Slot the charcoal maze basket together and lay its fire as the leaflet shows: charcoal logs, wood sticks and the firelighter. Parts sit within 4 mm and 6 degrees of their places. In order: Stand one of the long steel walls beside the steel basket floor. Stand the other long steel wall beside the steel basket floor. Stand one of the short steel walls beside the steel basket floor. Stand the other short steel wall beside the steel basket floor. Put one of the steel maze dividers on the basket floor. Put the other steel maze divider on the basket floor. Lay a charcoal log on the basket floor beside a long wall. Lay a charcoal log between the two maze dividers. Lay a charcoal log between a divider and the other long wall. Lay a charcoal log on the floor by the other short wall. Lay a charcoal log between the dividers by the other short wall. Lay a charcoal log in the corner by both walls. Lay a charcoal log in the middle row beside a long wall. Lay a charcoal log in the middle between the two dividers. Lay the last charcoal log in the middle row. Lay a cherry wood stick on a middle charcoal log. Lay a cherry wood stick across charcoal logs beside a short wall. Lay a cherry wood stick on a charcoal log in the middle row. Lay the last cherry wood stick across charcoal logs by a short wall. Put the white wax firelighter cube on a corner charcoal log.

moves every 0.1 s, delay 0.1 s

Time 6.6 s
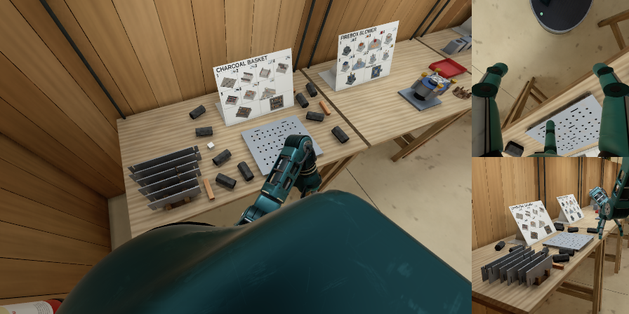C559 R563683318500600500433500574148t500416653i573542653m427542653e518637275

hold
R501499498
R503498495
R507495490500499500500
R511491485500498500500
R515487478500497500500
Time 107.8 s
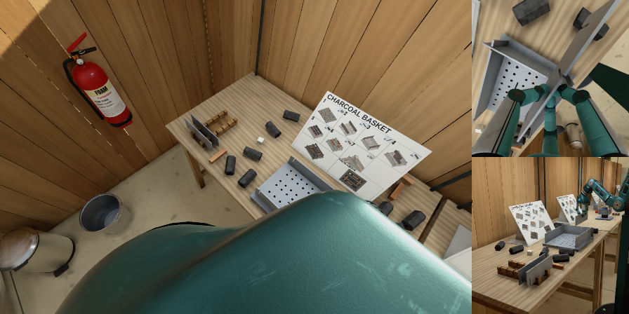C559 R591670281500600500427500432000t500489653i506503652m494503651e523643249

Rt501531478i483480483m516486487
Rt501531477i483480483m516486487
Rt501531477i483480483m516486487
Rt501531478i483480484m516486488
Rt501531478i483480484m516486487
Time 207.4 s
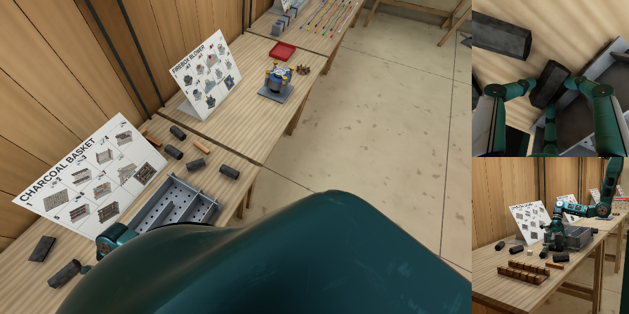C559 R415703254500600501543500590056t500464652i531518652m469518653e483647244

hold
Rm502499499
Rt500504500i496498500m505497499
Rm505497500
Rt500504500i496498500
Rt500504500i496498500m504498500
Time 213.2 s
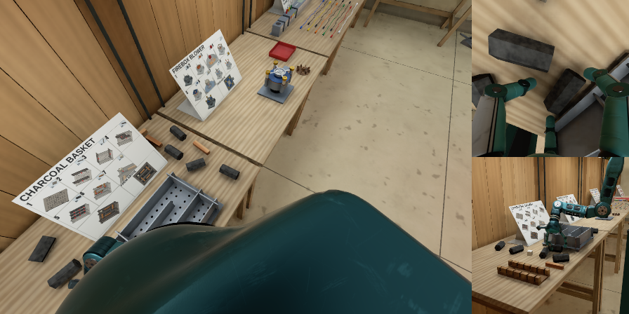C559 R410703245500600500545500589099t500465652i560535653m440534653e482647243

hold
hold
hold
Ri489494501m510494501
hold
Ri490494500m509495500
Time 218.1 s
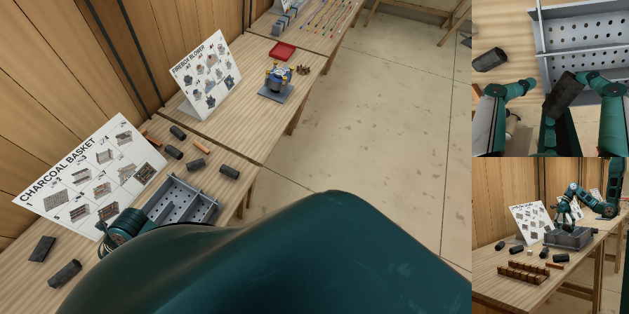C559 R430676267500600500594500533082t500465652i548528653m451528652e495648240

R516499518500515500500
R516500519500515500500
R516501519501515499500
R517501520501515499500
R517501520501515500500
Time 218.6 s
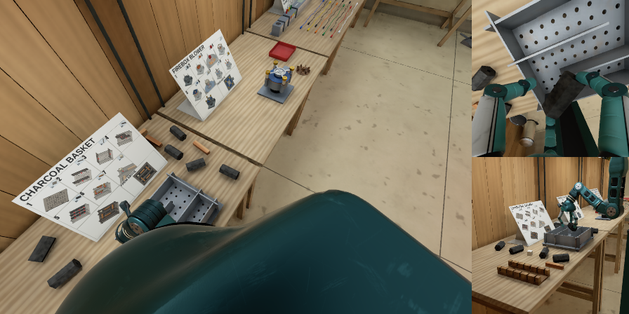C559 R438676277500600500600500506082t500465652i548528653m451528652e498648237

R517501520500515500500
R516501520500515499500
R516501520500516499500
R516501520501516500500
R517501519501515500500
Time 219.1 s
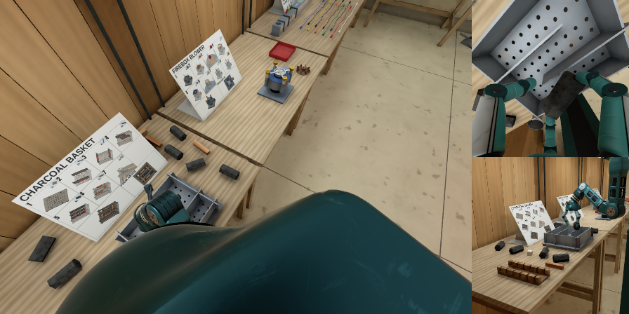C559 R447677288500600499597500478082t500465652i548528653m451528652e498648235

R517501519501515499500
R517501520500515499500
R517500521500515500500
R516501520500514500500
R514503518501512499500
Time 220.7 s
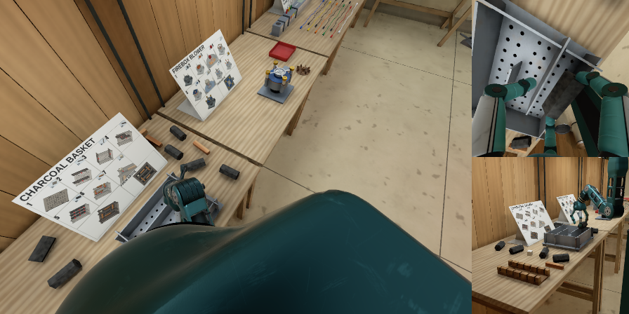C559 R460680303501600500583500444082t500465652i548528653m451528652e497648237

R501516499
R500520500
R500521500500499500500
R500521500
R500521500500500500500
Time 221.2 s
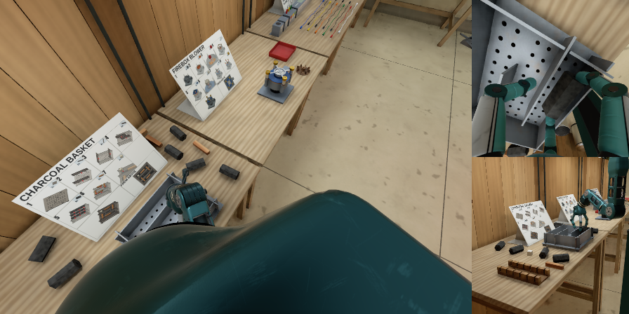C559 R460690303501600500584499446082t500465652i548528653m451528652e498648234

R500519501
R500516500
R500512500
R500508500
R500505500
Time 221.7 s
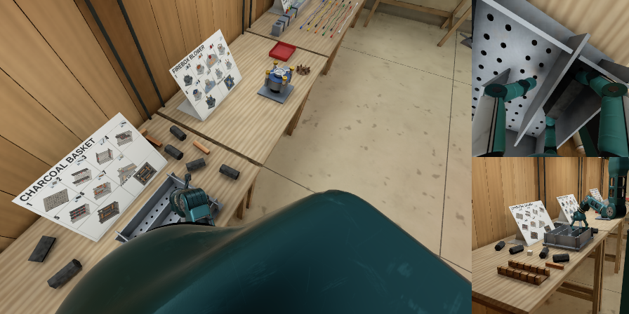C559 R460698303501600500584499445082t500465652i548528653m451528652e498648233

hold
R500501500
hold
hold
Ri510506500m492504500
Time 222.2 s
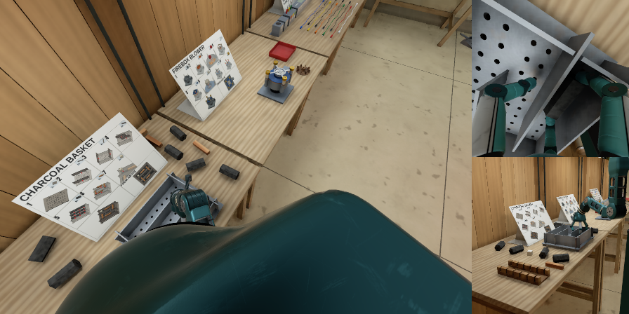C559 R460699304501600500584499445082t500465652i548528653m451528652e498648233

Ri513508499m489507499
Ri515509498m486508498
Rm493504499
Rm501500501
Rm505497501
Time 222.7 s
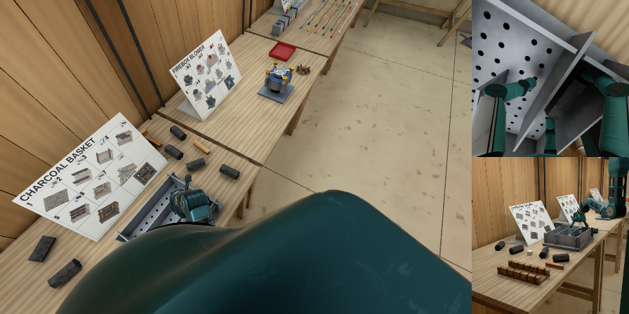C559 R460700303501600500584499445099t500465652i559534652m439535651e498647233

Ri503501499
Ri500500499
Ri498499500
Ri497498500
Ri497498501
hold
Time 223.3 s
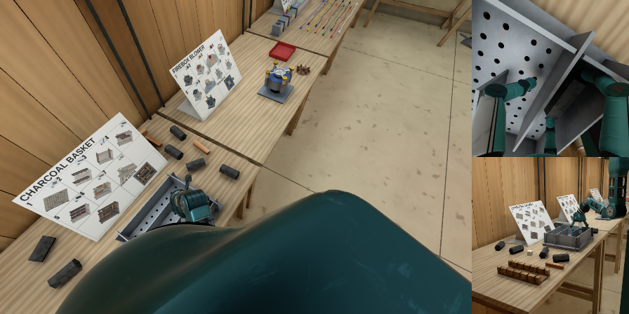C559 R460699303501600500584499445093t500465652i556532652m444533652e498647232

Ri499499501
R499499500502500499500i501501500
R498497499505500497500i502501500
R498495499508500495500
R498493499511500493500m500500501
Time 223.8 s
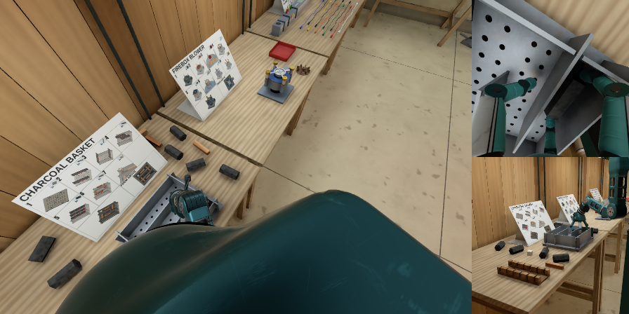C559 R460699303504600505584499445093t500465652i556532653m444533652e500647230

R498493499513500492500
R498493499514500491500
R498493499513500492500
R499494499512500492500
R500494500512500493500
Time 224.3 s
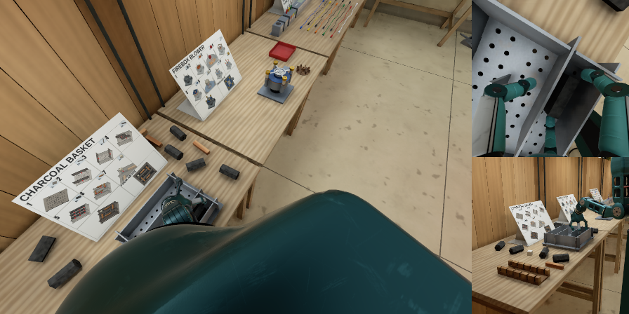C559 R459695304518595527584500445094t500465652i556532653m443533653e506646228

R500495501511500494500
R501496502508500495500
R502497503506500496500
R502499504504500497500m501500499
R503500505
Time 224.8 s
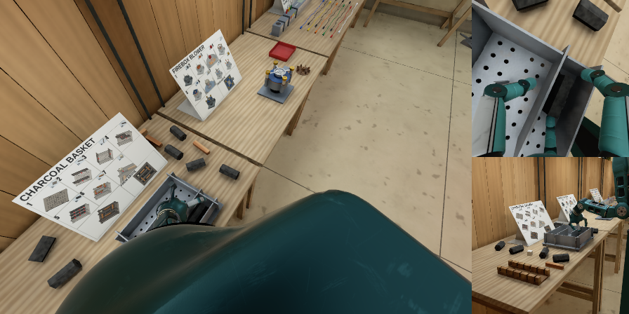C559 R460692305527587541584500445094t500465652i556532653m443533653e508646228

R503500505
R503500505
R502500505m501499501
R502500504
R502500503m502499502
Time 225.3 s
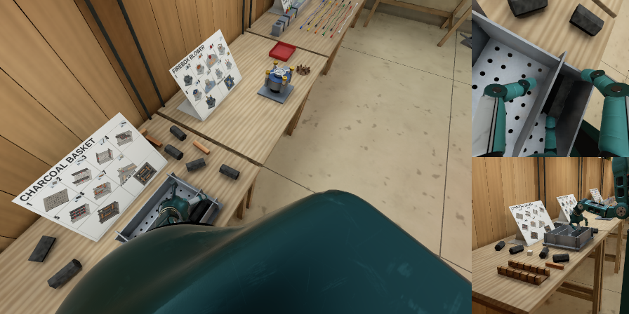C559 R461692308528586542584500445094t500465652i556532653m443533652e507646228

Rm501500501
hold
hold
R501500501m500500499
R501500502m499500498
R501500502
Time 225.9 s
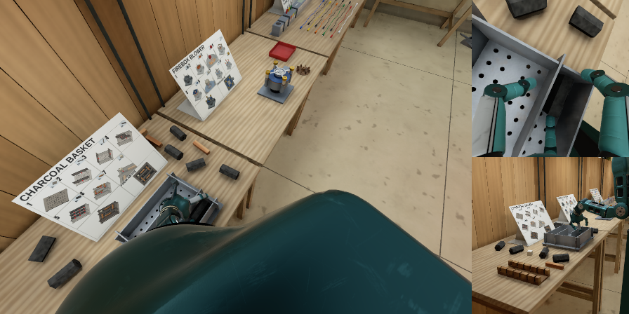C559 R462692309528586542584500445094t500465652i556532653m444533652e507646228

hold
hold
Rm500500501
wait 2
R500499499
R499497498
R498492498
R498486498m501500500
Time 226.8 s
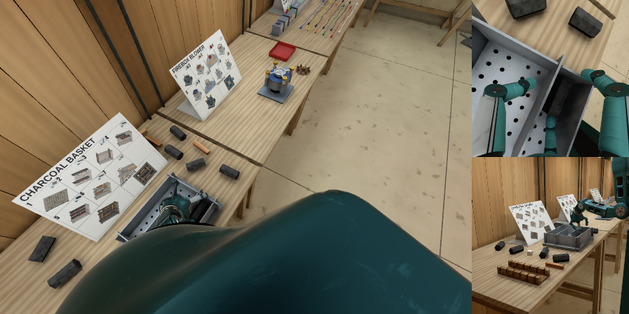C559 R462692308528586542584500445094t500465652i556532653m443533652e507646228

R499479498
R499475498
R500477500
R500483500
R500491500
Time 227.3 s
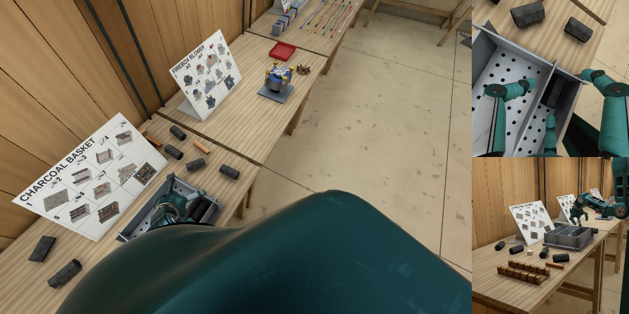C559 R462681308528586542584500445094t500465652i556532653m443533652e506647229

hold
hold
hold
R499500499499499501500
R497500497499497501500
R495499493498494500500
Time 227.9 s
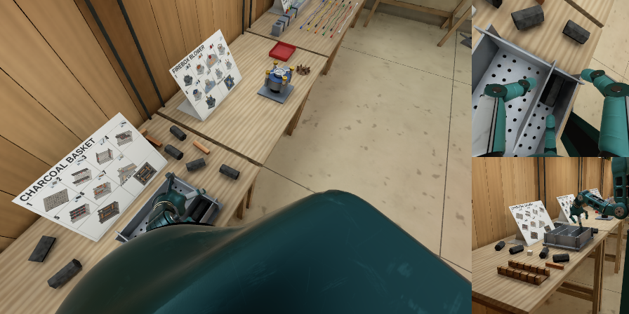C559 R461679307527587542584500446094t500465652i556532653m443533652e506647229

R491498488497492500500
R488498484495490501500
R486499482494487502500
R485498480494486502500
R484498479494485502500
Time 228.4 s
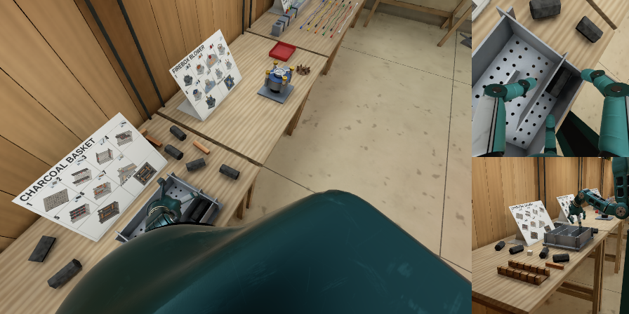C559 R455679300518590539593498462094t500465652i556532653m443533652e508646228

R483498479494485502500
R483498479493485502500
R484497479493486501500
R484498479493486501500
R485498479494485501500
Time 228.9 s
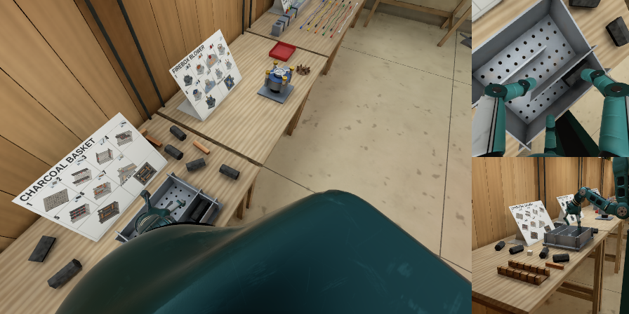C559 R446678289506594532599498488094t500465652i556532653m443533652e508646229

R486498479494485501500
R488499478495485500500
R489500478495485499500
R490500478496484499500
R490500478496484498500
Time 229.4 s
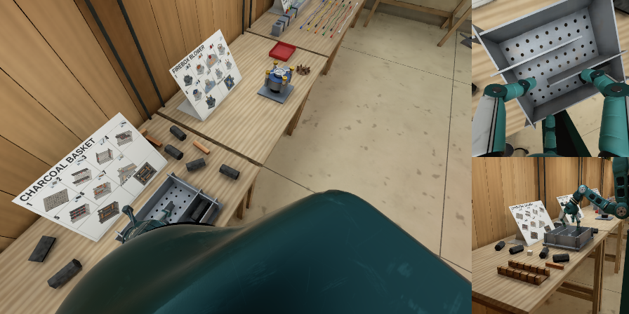C559 R439677277498597524599498516094t500465652i556532653m443533652e507647231

R491501477496485498500
R491501477496485498500
R492501478496484498500
R492500478496484498500
R492500478496484498500
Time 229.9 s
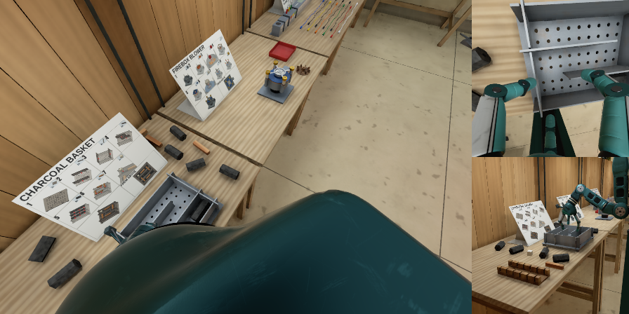C559 R434678265496598517590496544094t500465652i556532653m443533652e505647234

R491500477497485497500
R491501477497485497500
R491501478496484498500
R492501478496484498500
R491501478496485498500
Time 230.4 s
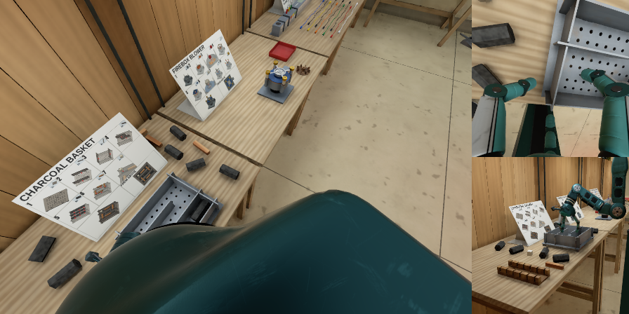C559 R430678253496599511574496568094t500465652i556532653m443533652e500648237

R491501477496485498500
R491501477496484498500
R491501476497484498500
R491501476497484498500
R492502475497484498500
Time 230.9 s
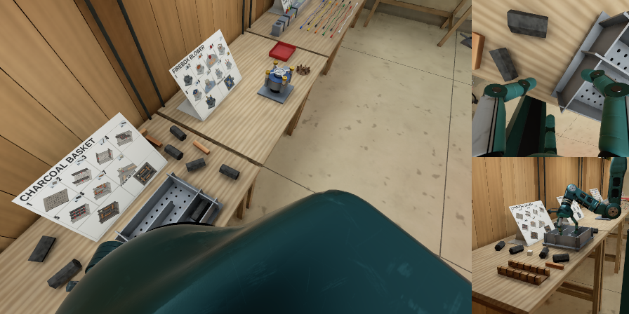C559 R425678240498600504551497586094t500465652i556532653m443533652e493648240

R493504475497485498500
R494506474498485499500
R495507472499484499500
R496509470499484500500
R496511470499484500500
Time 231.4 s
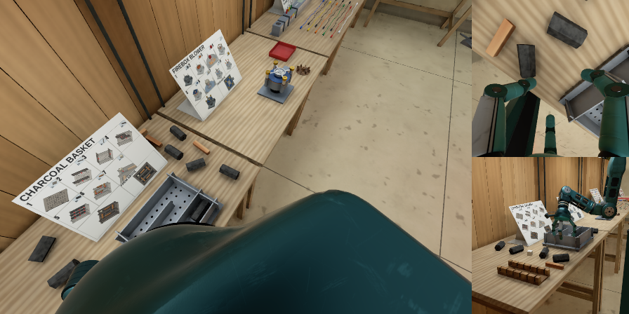C559 R421681226500600501525499597094t500465652i556532653m443533652e487647239

R497512469499484500500
R496511469499484500500
R496512471499485500500
R497513474500486500500
R498515478500488500500
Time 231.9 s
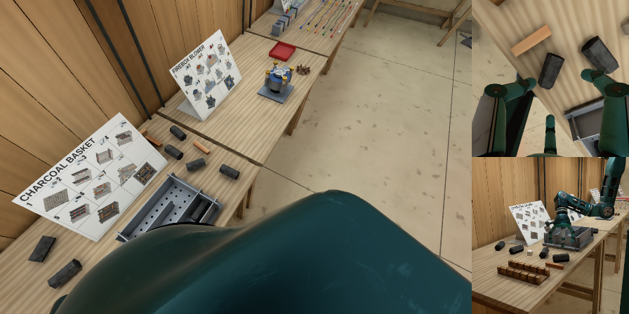C559 R420688211500600501497499600094t500465652i556532653m443533652e481647237

R499516482499491500500
R499516489499495500500
R500515495
R500511499500499501500
R500507500
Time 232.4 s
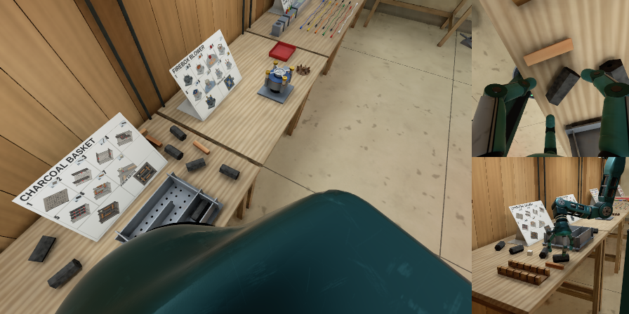C559 R419696204500600501485499599094t500465652i556532653m443533652e480646236

R500503500
hold
R500500500
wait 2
R500501501
R501502502499500499500
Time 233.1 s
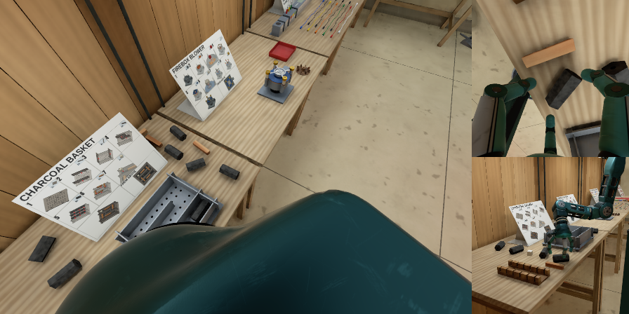C559 R419697204500600501485499599094t500465652i556532653m443533652e480646236

R501504504
R501506505
R501508504500499500500
R501510503
R500510501
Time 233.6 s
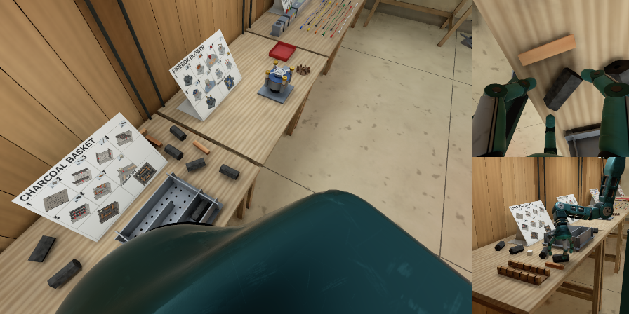C559 R419701206500600500484500599094t500465652i556532653m443533652e481646236

R500510500
R500507500
R500505500
hold
hold
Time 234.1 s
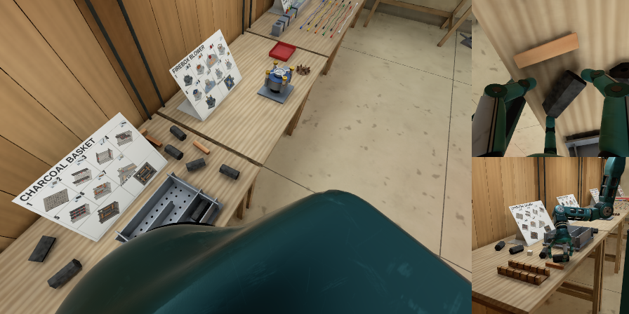C559 R419704206500600500484500599094t500465652i556532653m443533652e481646236

hold
R500502500
R500503500
hold
hold
hold
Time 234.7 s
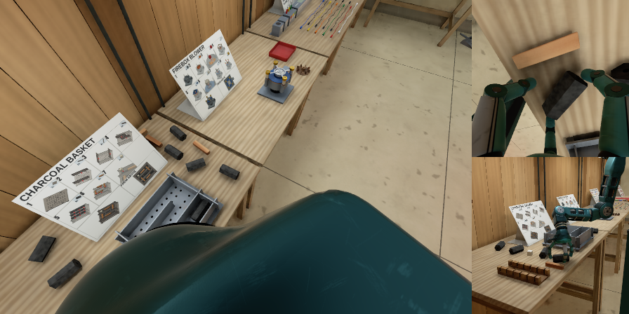C559 R419705206500600500484500599094t500465652i556532653m443533652e481646236

Ri491495500m510494500
hold
hold
Ri494497499m504498500
Ri492495499m507496501
Ri491495499m509495501
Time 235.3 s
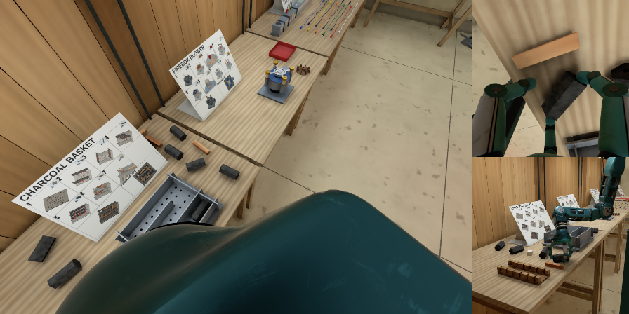C559 R419705206500600500484500599083t500465652i549528652m450529652e481646236

Ri489494499m512493500
Ri488493499m514492499
Ri487492499m515492499
Ri486492499
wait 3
R500498500
R500496500
R500494500
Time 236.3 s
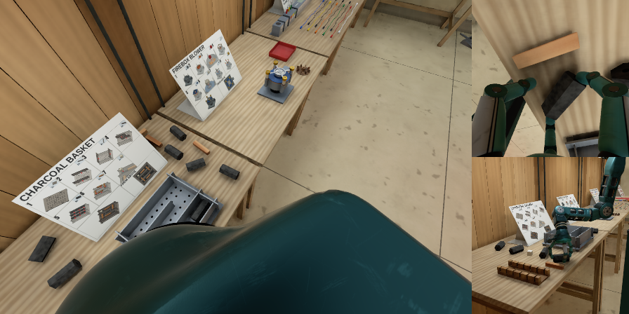C559 R419704206500600500484500599082t500465652i548528652m451528653e481646236

R501489500
R501483500
R500476500
R499471500
R499469502500502500500
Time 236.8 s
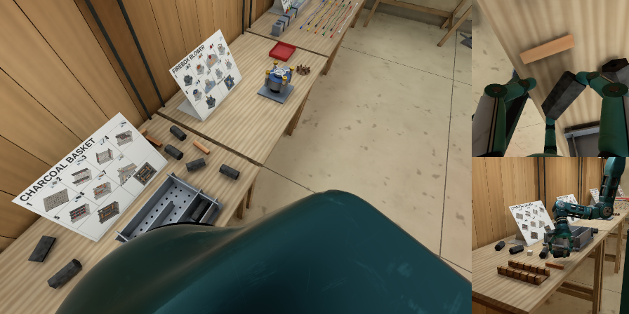C559 R419694206500600500484500599082t500465652i548528652m451528653e481646236

R500471505500503500500
R501476510500506500500
R501481516500510500500
R502488521500514499500
R502492524501516499500
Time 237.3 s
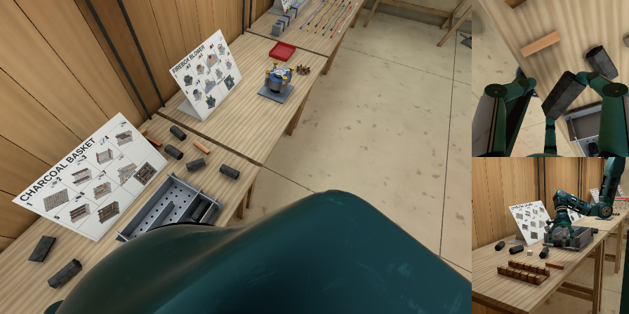C559 R420683212500600499498501600082t500465652i548528652m451528653e482647238

R502494525501516500500
R502493525501517500500
R502493525501517500500
R501493525501516500500
R501493526500516500500
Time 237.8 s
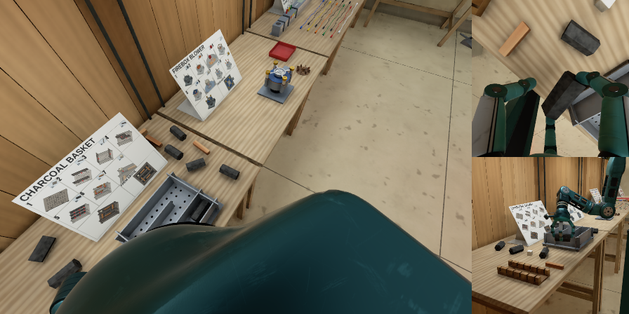C559 R421679225500600500528500596082t500465652i548528652m451528653e486647240

R502494526500517500500
R502494525501517500500
R503494525501516500500
R504495525501516500500
R506498525501516500500
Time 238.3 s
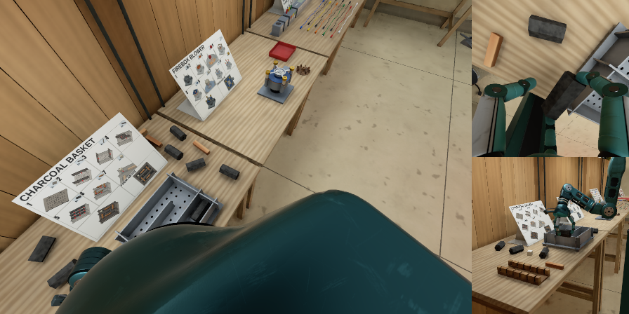C559 R422676239500600500555500583082t500465652i548528652m451528653e490648240

R507499526501516500500
R506499525501516500500
R504499516501510500500
hold
R500500500
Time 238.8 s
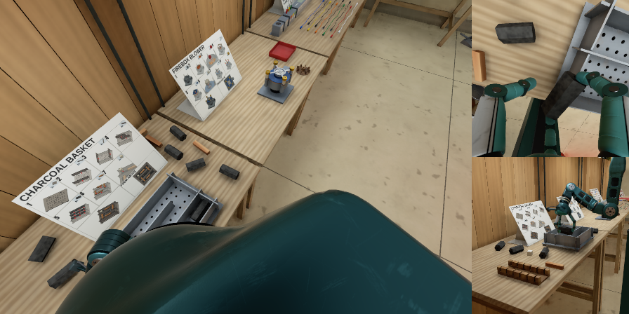C559 R425676248500600500571500570082t500465652i548528652m451528653e493648240

hold
R500500501500501500500
R503500511500507500500
R506500521500513500500
R507500526500516500500
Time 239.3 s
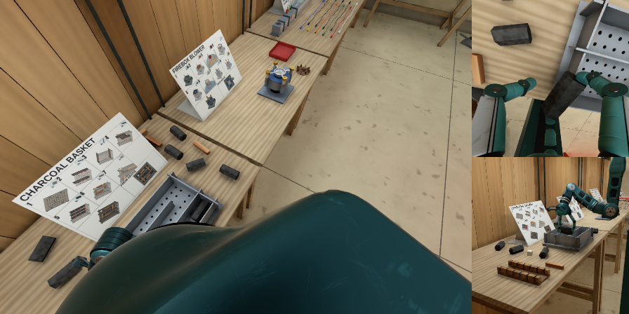C559 R426676253500600500578500563082t500465652i548528652m451528653e494648240

R507500527500517500500
R508500527501517500500
R507500527501517500500
R507500526500516499500
R508501526500516499500
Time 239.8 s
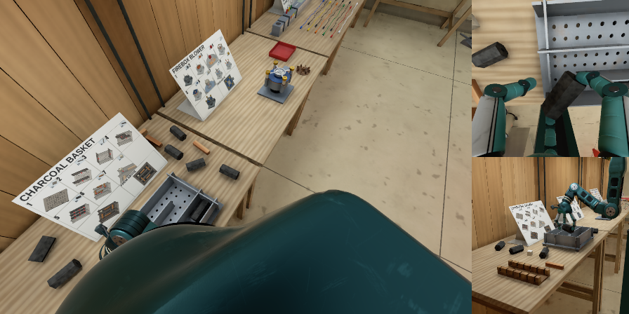C559 R430677267500600500593500537082t500465652i548528652m451528653e495648240

R508501526501516500500
R507500526501517500500
R507499526501517500500
R507500527501516500500
R507501527500516500500
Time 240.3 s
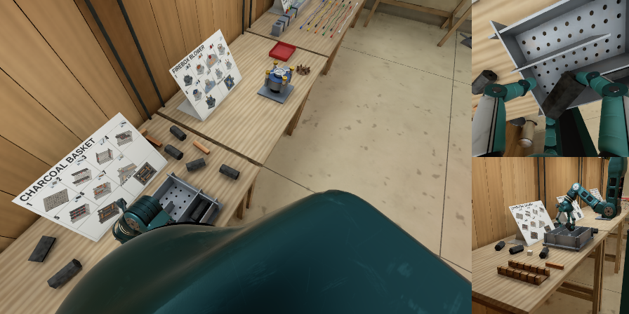C559 R434677280500600500600500508082t500465652i548528652m451528653e494648240

R507500526500517500500
R507500526501517499500
R507500526501516499500
R507500527501516500500
R507500527500517500500
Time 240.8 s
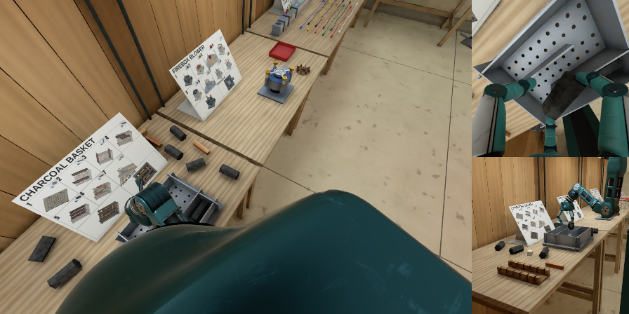C559 R438677294500600500597500478082t500465652i548528652m451528653e492648244

R508500527500517500500
R508500526501516500500
R507501525501514500500
R507502523500512499500
R506503519500509499500
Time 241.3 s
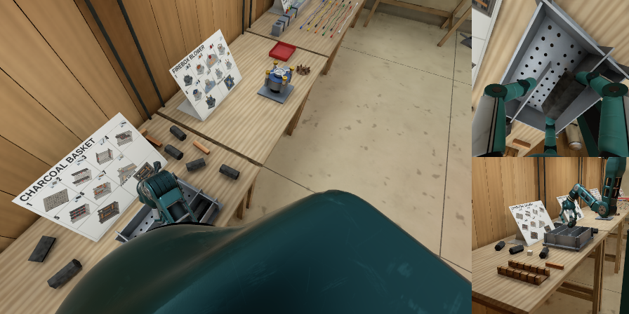C559 R442678308500600499588500452082t500465652i548528652m451528653e489647249

R506503514501506500500
R504503509501503500500
R503502505
hold
hold
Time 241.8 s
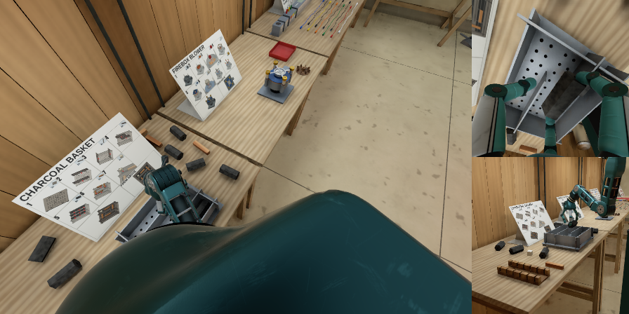C559 R444679312500600500585500447082t500465652i548528652m451528653e489647250

hold
R501503500
R502506501
R503511502
R503516502500501500500
R502520501
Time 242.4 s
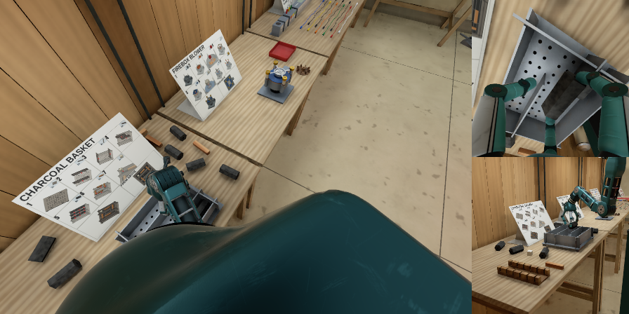C559 R444684313500600500585500447082t500465652i548528652m451528653e490647249

R501522500
R500522500
R500522500
R500520500
R500518500
